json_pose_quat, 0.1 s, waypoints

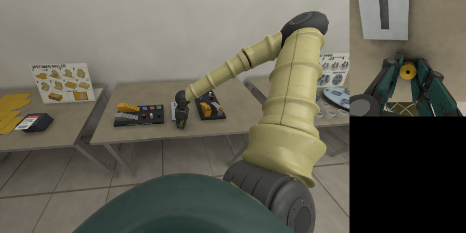R 548 -315 21, 0 0 -100, -64 -76 0, 25. Base. Head -28 47. Camera 120 -38 653, 60 -32 -73, -47 -88 0
{"arm": {"position": [0.548, -0.315, 0.021], "rotation": [0.002, -0.939, 0.343, 0.001], "gripper": 0.025}, "base": [0.000, 0.000, 0.000], "head": [-0.488, 0.824]}

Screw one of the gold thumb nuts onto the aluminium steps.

{"arm": {"position": [0.552, -0.306, 0.041], "rotation": [-0.002, -0.939, 0.343, 0.000], "gripper": 0.015}, "base": [-0.001, 0.000, 0.000], "head": [-0.471, 0.820]}
